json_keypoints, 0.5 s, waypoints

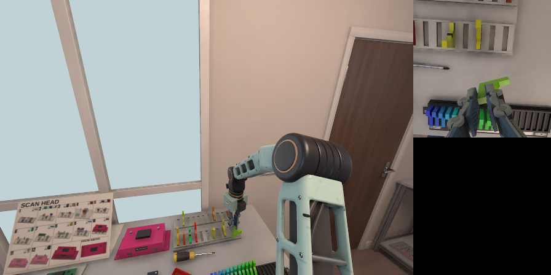R 498 -109 166, 0 0 -100, 32 -95 0, 13. Base. Camera 12 117 756, 94 -18 -28, -19 -98 0
{"arm": {"points": [497.6, -109.3, 285.9, 492.3, -93.3, 165.9, 502.9, -124.6, 165.8]}, "base": [0.0, 0.0, 0.000]}

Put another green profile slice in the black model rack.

{"arm": {"points": [464.5, -133.2, 286.6, 467.6, -119.6, 166.6, 460.1, -147.1, 166.7]}}
